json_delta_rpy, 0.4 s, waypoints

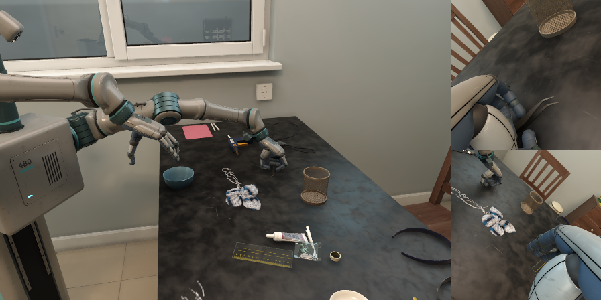R 416 119 223, 0 0 -100, 82 58 0, 93, tips 15 -10 122, 21 103 119, 4 105 123, -13 105 119, -28 101 98. L 626 563 -4, -2 -10 -99, -100 -8 3, 6, tips 18 -30 104, 18 -65 104, 7 -36 87, -9 -31 78, -18 -32 70. Camera 890 -504 596, -36 83 -42, 92 39 -2

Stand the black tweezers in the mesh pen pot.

{"right": {"position": {"x": 0.0, "y": 0.1, "z": 0.2}}, "left": {"position": {"x": 2.6, "y": 0.0, "z": -2.3}, "rotation": {"roll": -0.1, "pitch": -1.4, "yaw": 0.0}, "grip": 0.00, "thumb": {"thumb_x": 0.0, "thumb_y": -4.9, "thumb_z": 0.0}, "index": {"index_x": 1.1, "index_y": 7.1, "index_z": -0.6}, "middle": {"middle_x": 0.0, "middle_y": 0.5, "middle_z": -0.2}, "ring": {"ring_x": 0.0, "ring_y": 0.1, "ring_z": -0.5}, "little": {"little_x": 0.3, "little_y": -0.1, "little_z": 0.5}}}
